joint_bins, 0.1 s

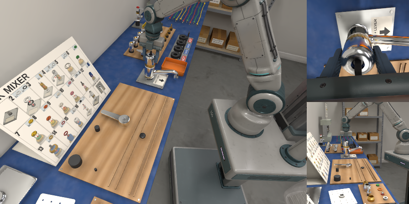R joints 26 32 -15 97 10 53 62, 476 -322 123, 0 0 -100, -95 30 0, 53. Torso joints 532. Camera 499 431 641, -6 -66 -75, -100 -1 9

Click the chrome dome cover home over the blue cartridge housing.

128 128 128 128 128 128 128 100 128
